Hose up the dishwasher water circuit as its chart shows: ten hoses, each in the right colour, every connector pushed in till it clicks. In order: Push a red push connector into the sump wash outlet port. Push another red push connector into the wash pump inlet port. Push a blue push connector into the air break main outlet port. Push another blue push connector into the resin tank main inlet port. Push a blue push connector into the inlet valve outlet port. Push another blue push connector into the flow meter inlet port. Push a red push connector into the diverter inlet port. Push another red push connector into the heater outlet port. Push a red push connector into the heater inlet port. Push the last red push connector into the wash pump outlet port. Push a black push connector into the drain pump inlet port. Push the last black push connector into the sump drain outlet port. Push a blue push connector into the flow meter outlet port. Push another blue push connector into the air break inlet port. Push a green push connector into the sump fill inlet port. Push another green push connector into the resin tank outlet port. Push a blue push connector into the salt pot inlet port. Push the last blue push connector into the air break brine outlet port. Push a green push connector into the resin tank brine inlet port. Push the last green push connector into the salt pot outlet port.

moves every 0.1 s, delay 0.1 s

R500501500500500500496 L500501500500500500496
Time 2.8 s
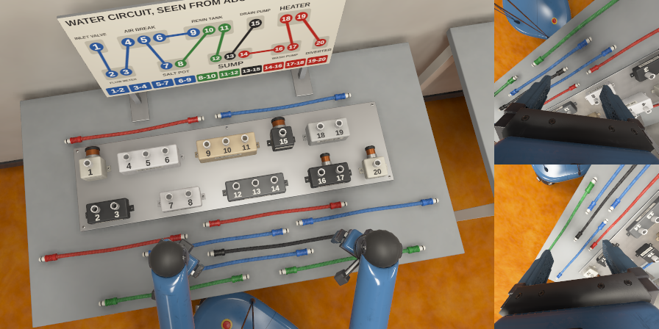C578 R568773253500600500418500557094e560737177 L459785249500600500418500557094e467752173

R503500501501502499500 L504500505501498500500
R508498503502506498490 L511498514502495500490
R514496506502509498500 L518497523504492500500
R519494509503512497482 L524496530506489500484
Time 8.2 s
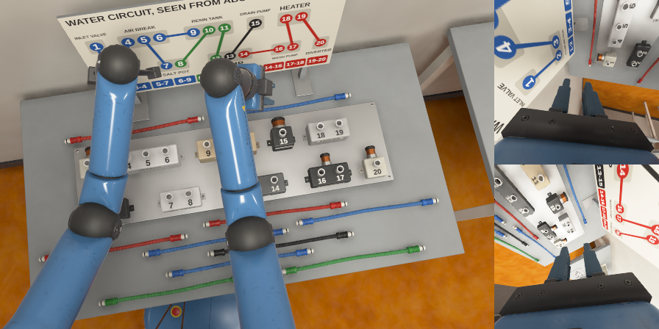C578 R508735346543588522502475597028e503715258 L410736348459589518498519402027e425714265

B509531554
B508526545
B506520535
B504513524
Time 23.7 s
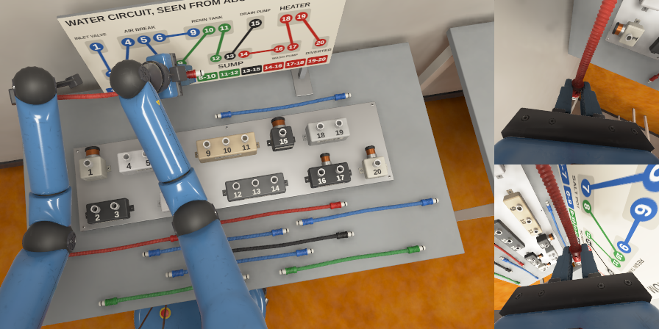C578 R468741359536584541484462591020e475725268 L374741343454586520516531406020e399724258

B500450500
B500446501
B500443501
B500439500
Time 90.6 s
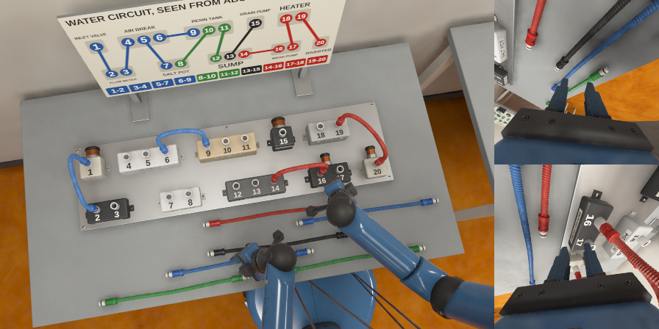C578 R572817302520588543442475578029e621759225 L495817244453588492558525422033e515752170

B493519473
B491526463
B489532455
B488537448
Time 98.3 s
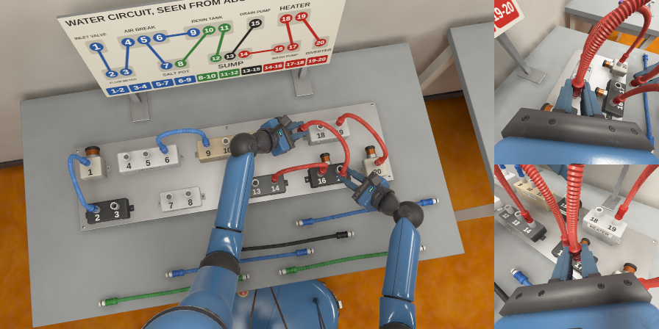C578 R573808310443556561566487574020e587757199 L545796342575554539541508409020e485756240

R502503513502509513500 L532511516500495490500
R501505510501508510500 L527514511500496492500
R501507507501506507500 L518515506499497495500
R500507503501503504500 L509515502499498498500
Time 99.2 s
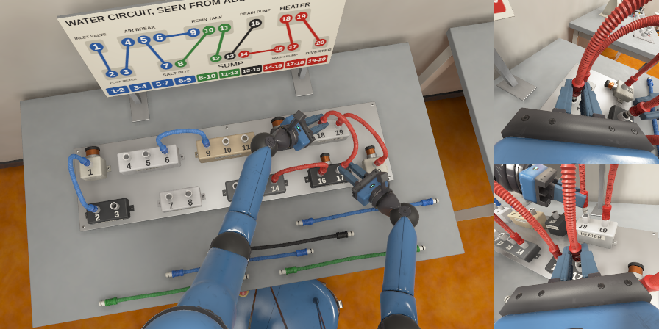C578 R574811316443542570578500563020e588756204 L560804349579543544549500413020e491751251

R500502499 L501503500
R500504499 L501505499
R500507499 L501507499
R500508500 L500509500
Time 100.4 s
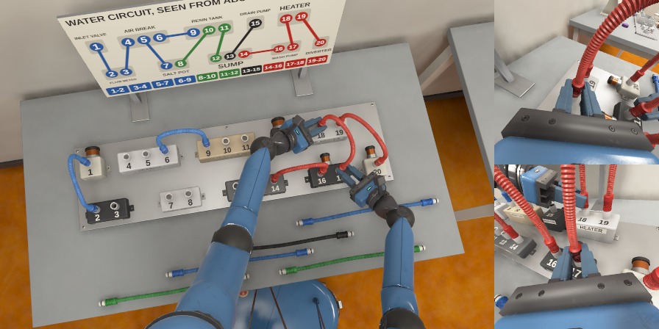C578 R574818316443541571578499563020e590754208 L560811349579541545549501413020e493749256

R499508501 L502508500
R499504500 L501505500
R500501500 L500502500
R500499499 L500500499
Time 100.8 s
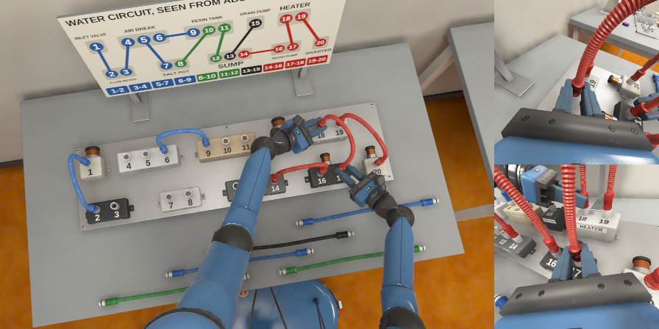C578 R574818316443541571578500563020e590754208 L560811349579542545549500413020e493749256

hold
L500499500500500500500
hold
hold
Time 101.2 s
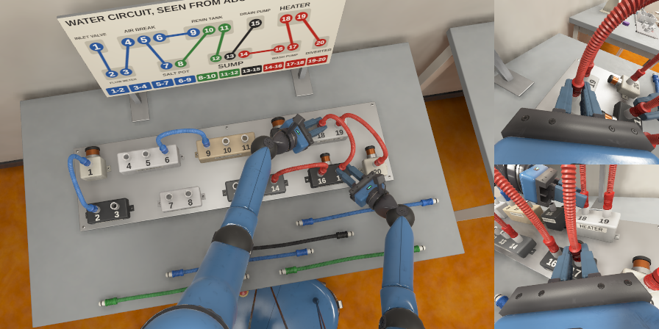C578 R574818316443542570578500563020e589755207 L560811349579542544549500413020e492750255

R500499499500500500510 L500499499500500500510
R500499499500500500509 L500499499500500500509
hold
hold
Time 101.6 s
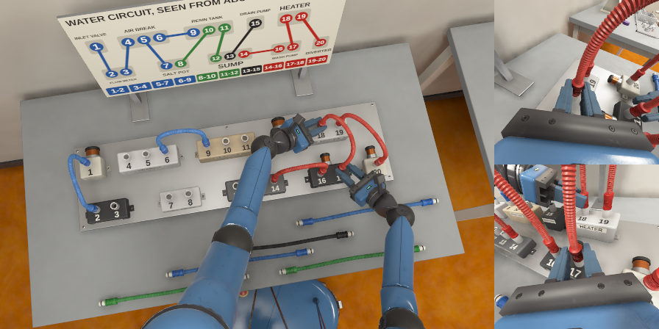C578 R574817316443542570578500563030e589755207 L560811349579543544549500413020e492750255

hold
hold
R504499496 L495500497
R510494488 L486495493
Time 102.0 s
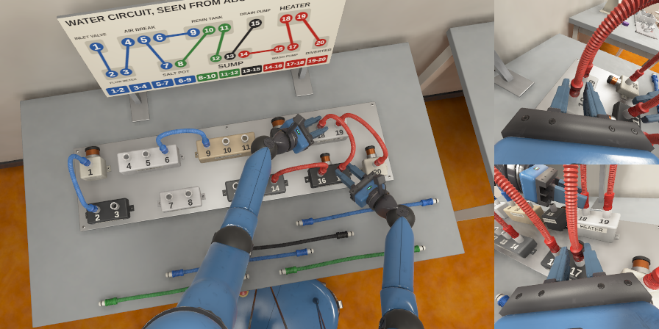C578 R575817316443542570578500563029e589755207 L560810349579543544549500413029e492750255

R512493483499499499500 L475491487500501501500
R508496482499497495500 L465488484500502503500
R504501483498494491500 L458491481499503507500
R502506484497492488500 L455497481498503511500
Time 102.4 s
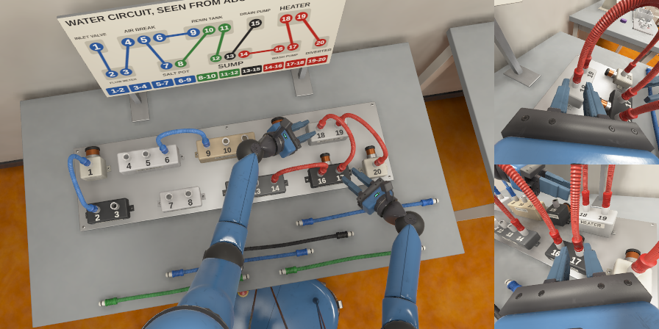C578 R579815309443546568575497566029e589757200 L548806343578546542547501412029e487754245

R501509485496491485500 L456504481497503514500
R500510486495490484500 L460508480496503516500
R500510486494491485500 L465510477496502517500
R500509485494491485500 L468511475496502518500
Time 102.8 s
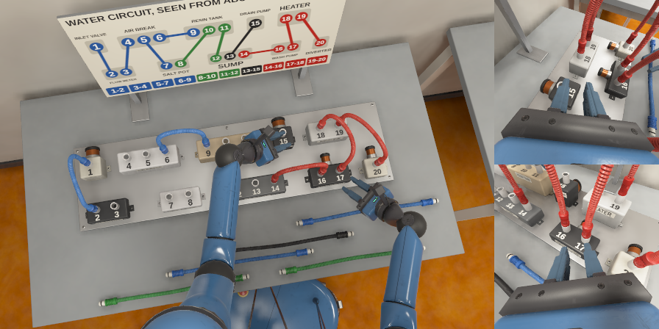C578 R579818302447563556564486576029e587757197 L529807334568563537543507410029e482757235

R500508484494491484500 L471512472495502518500
R499507484494491484500 L474512469495501518500
R498508484493492485500 L476512467495501518500
R498508484493492485500 L478512466495502517500
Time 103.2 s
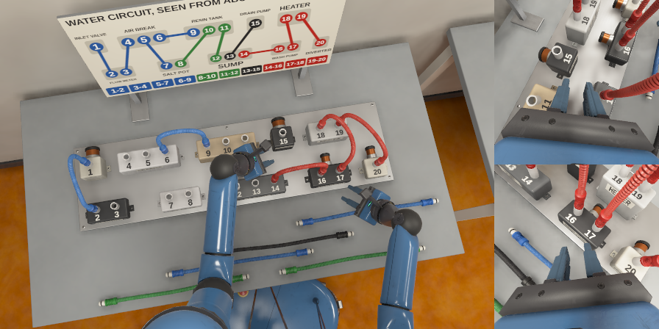C578 R579821295457579543549480585029e586758194 L516812321549582531538512408029e481758225

R498507484493492484504 L480511465495502517503
R498507484493492484500 L481511463495502516500
R498507484494492485500 L482511462494502516500
R498506483494491484500 L481511461493502515500
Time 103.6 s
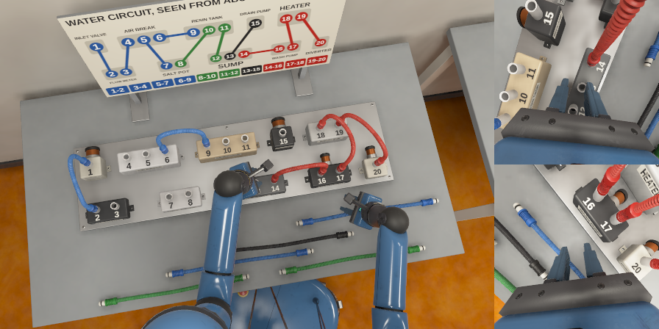C578 R578824288473592530533480592030e584758192 L507816306528593524533514407032e480759214

R499506483494492484500 L481510461493502515500
R499505485494492484500 L481510461492502515500
R499505484494492484500 L482510461492502515500
R500504484494492484500 L482510460492502515500
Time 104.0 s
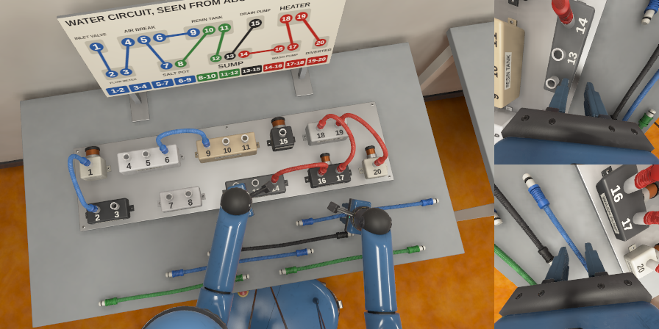C578 R577826281493598519516482597033e582758191 L499820289506599513527511404032e478758204

R500503484494493484500 L481510460492503515500
R500502483494493484500 L481509460492503515500
R500502482494492484500 L481509460493503515500
R499501482494492484500 L481509460493504515500
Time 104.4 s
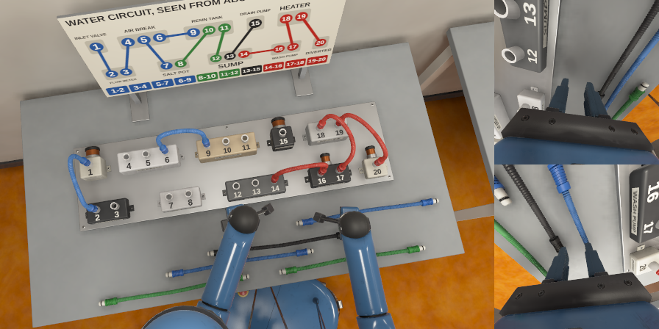C578 R577827274516598511501489599033e581758189 L490823271483599502521506402032e473756196

R499501483495493485500 L482507463494505514500
R499501485496494486500 L483506468495504513500
R500500488497495489500 L485505474496502510500
R500500492497497492500 L489503482497502507500
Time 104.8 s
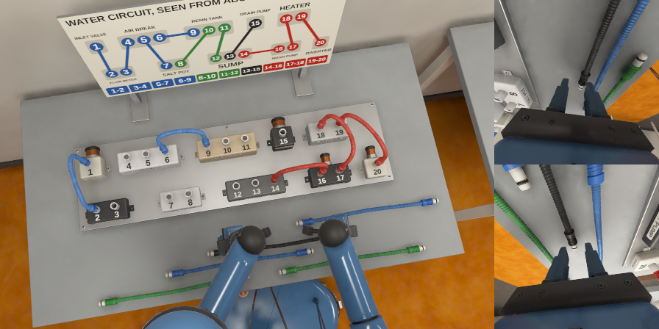C578 R577827267536593507489497599033e580759188 L482826256463593496515502401032e466754191

R500501495498498495500 L494502489498501504500
R500501498 L498502496499500502500
hold
L500501500
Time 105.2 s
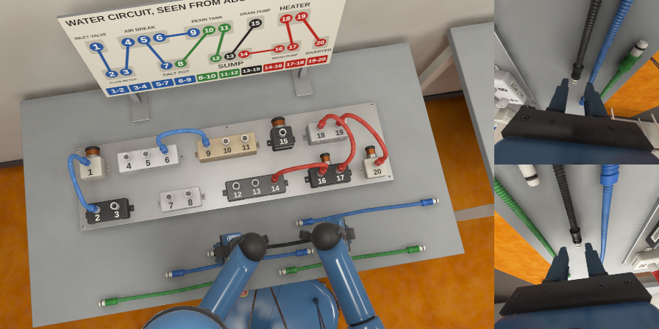C578 R577826265542591506487500599033e579759188 L480827252458591494513500401032e463753189

hold
R500505500 L500505500
R499512501 L500512501
R499518501 L500518502
R499520501 L500520502
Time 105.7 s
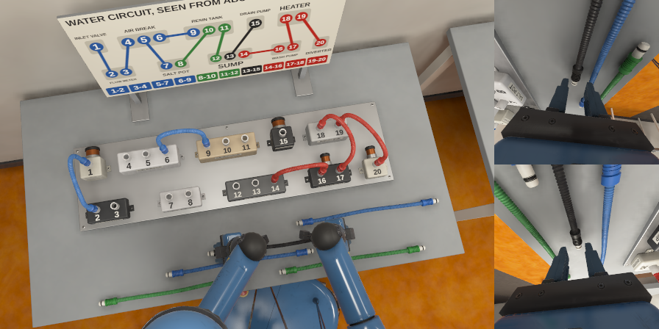C578 R577829265542591506487500599033e579759188 L480829252458591494513500401032e464753190

R500518500 L500519501
R500514499 L500515499
R500509499500500500500 L500509499
hold
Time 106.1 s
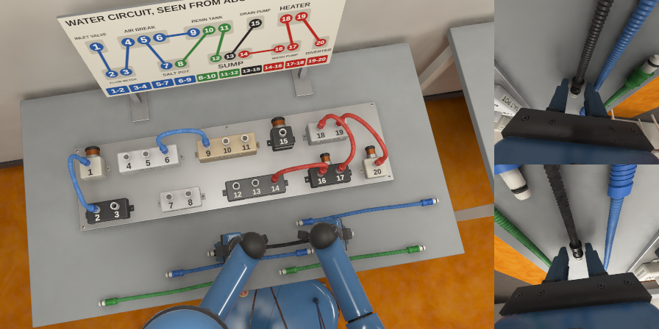C578 R577836265542591505487500599033e578758190 L480836252458591494514500401032e465754192

hold
R500501500500500500467 L500501500500500500468
hold
hold
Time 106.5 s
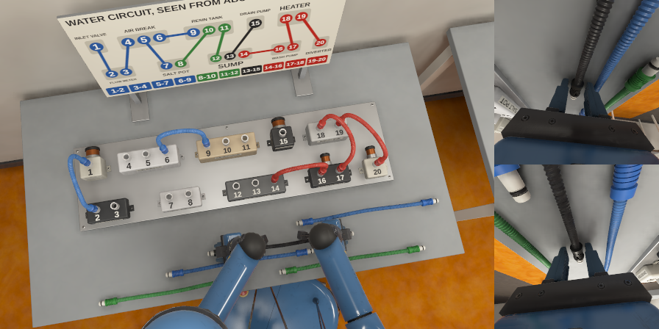C578 R577837265542591505487500599033e578758190 L480837252458591494513500401032e466754192

hold
hold
hold
hold
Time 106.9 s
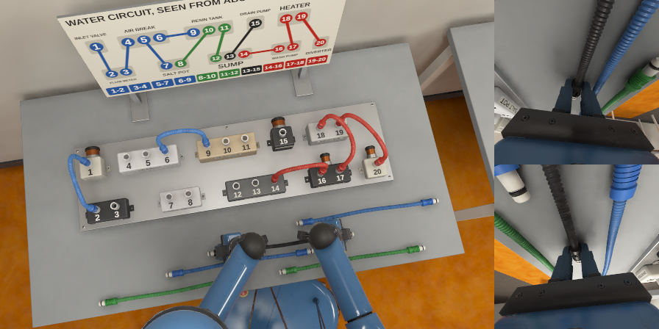C578 R577837265542591505487500599020e578758191 L480837252458591494513500401020e466754192

hold
R499491501500500501500 L500490501500500499500
R499481502501501502500 L501479503501500498500
R497479504503504506500 L502475509502498495500
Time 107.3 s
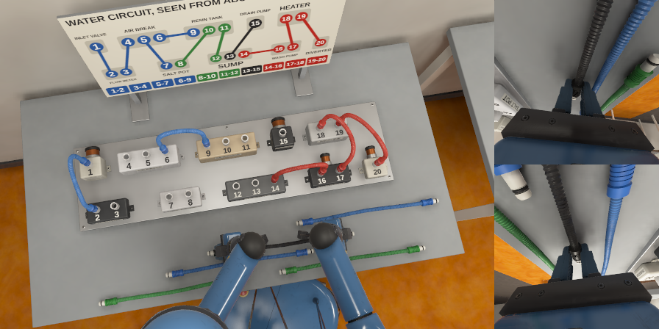C578 R576834265541591506487500599020e579758190 L480834253459591494513500401020e465754192

R495481506505507511500 L503476515504496493500
R493484509506508514500 L506479520505494490500
R491489511506507515500 L508483523505495489500
R489492512506507515500 L509487526506495488500
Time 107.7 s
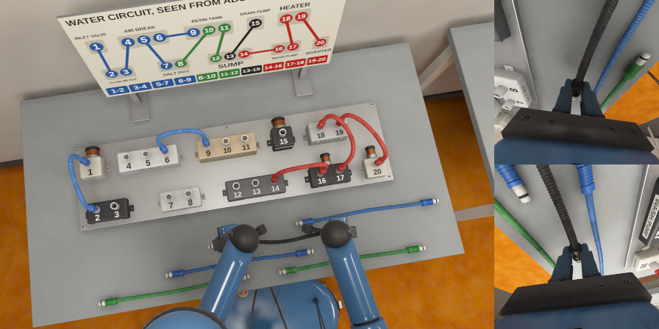C578 R574825268526596510498491600020e580759187 L482823259471596498520504402020e468753188

R487493513506507516500 L510489528506495487500
R484495513506507516500 L511490529506496487500
R482496513506506516500 L513490530506497486500
R480497513507506516500 L514491532507497486500
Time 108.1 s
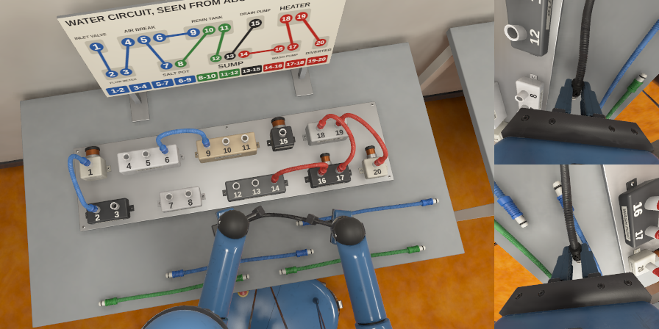C578 R568822274504598517511483598020e581759186 L486818272490599505528507404020e474755190

R478497513507506517500 L515491534507497485500
R476498513506505517500 L516492535507498485500
R474498513506505516500 L518492536507499484500
R470498513506505516500 L520492538507499483500
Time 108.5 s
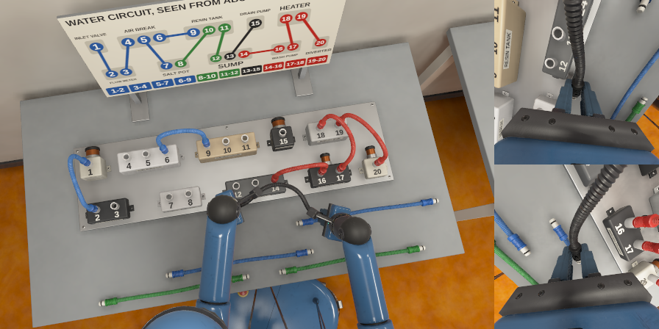C578 R558821280482595527525478594020e581759185 L493814287513598515533510406020e479757197

R466497512506505517500 L520492538507499483500
R463497511506505517500 L521493538507499483500
R462496511505504517500 L522493537507499483500
R461494511505504517500 L523492536507500483500
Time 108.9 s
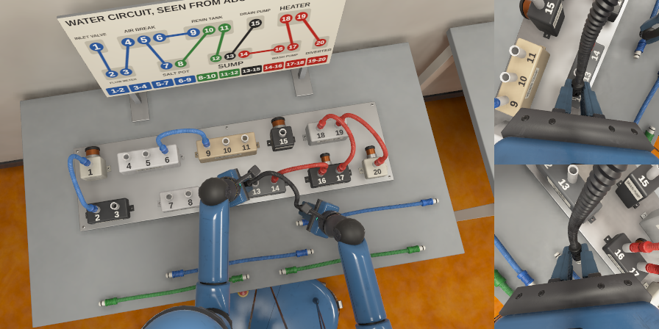C578 R543819285462585537538478590020e581759186 L503810304537590525537510408020e480758208

R460493511505505517500 L524492536507500483500
R460493511505505517500 L525493536507499483500
R461491512505506517500 L525493535507498483500
R464489514505507517500 L524493534506498483500
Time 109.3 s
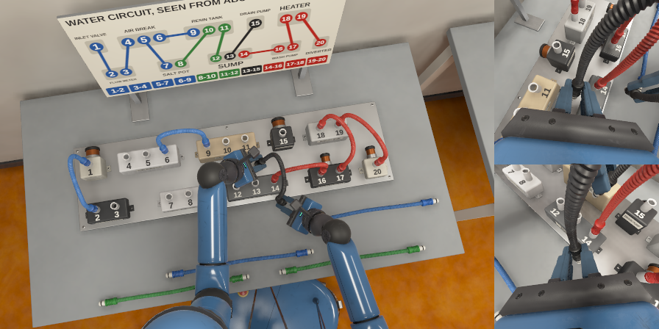C578 R525816290445569546550482585020e580759188 L514806320558574534541509409020e480759219

R467489516504507516500 L524493534505498484500
R472490518503508515500 L523493533505498484500
R476491520503509515500 L522494531504498485500
R484495519502508513500 L519497527503498487500
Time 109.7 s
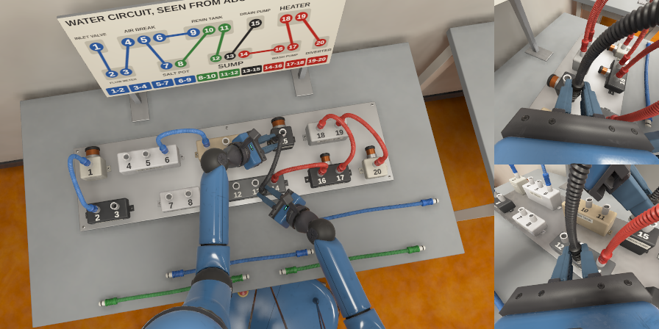C578 R512811298437552557563492577020e577758192 L524803335573555540545505411020e481758231

R490498517501507510500 L516500522502498489500
R494502513501506506500 L512504514501498493500
R497505508500504503500 L508507508500499496500
R500504503500502502500 L503505503500499498500
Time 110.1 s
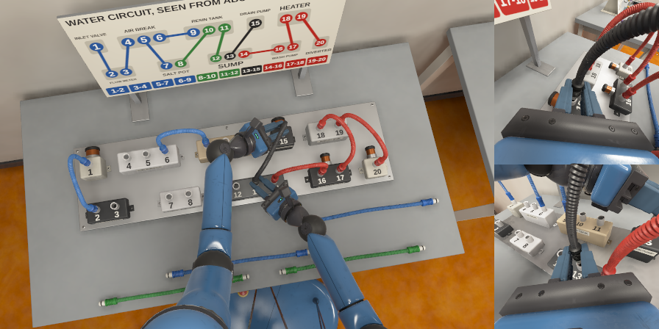C578 R507810305437543565571499570020e575757198 L530803344579543544548501412020e481756240

hold
L500501499
R500501500500500499500
hold
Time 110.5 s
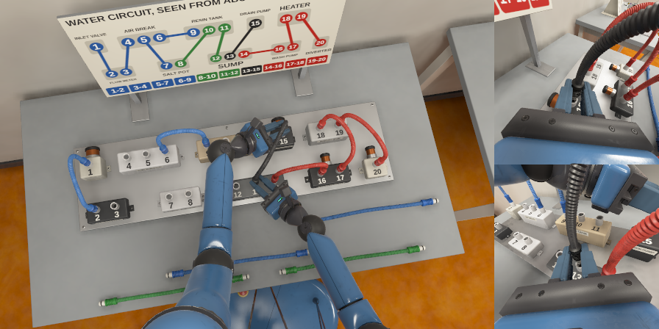C578 R508811305437542565572500570020e574757199 L531803344579542544549500413020e481755242

hold
R500503499 L501503500
R500504499 L501505500
R500507499 L501507500
